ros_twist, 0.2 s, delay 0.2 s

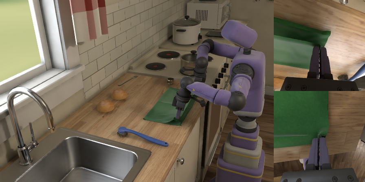R 298 41 48, 20 -24 -95, 17 -95 28, 2. L 292 388 48, 20 3 -98, -18 98 0, 2. Camera -70 1493 759, 42 -79 -44, -90 -44 -5

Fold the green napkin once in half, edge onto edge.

right_twist: {linear: {x: -0.011, y: -0.011, z: -0.049}, angular: {x: 0.40, y: -0.01, z: -0.01}}
right_gripper: {position: 0.000}
left_twist: {linear: {x: -0.014, y: -0.002, z: -0.056}, angular: {x: 0.00, y: 0.00, z: 0.00}}
left_gripper: {position: 0.001}
